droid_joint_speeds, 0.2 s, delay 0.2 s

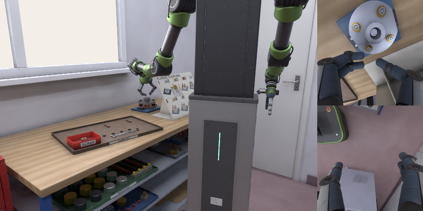R joints 0 39 37 0 -116 0, 600 -221 45, 0 0 -100, 100 0 0, 126, tips 0 -75 146, 12 74 147, -12 74 147. L joints 52 26 69 45 -102 87, 476 582 117, 4 -7 -100, 65 -76 8, 22, tips 0 21 130, 12 -19 131, -12 -19 131. Torso joints 816. Base. Camera -1059 -91 436, 91 35 -23, 36 -93 -1

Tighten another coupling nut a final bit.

[0.00, 0.00, 0.00, 0.00, 0.00, 0.00, 0.00, 0.000, 0.000, 0.000, 0.000, 0.000, 0.000, 0.000, 0.000, 0.000, 0.00, 0.00, -0.21, -0.03, 0.15, -0.14, 0.82, 0.000, 0.000, 0.000, 0.000, 0.000, 0.000, 0.000, 0.000, 0.000, 0.000, 0.000, 0.000, 0.00]
